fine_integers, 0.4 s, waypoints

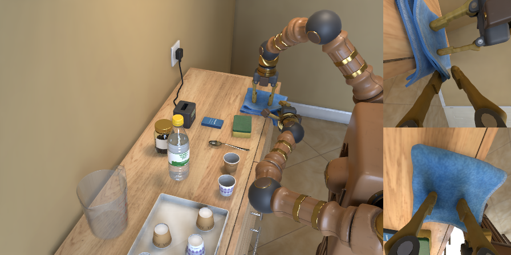R 413 -425 31, 0 0 -100, -100 0 0, 44. L 332 -383 37, 25 -95 -20, 0 -20 98, 19. Camera 297 794 789, 25 -76 -60, -95 -32 0
41311,-42487,3139,-22183,22197,11,4391,33177,-38295,3727,17661,1787,2211,1861

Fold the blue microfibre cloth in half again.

41304,-42496,3089,-22187,22204,13,4395,33286,-38330,3162,17672,1745,2265,662
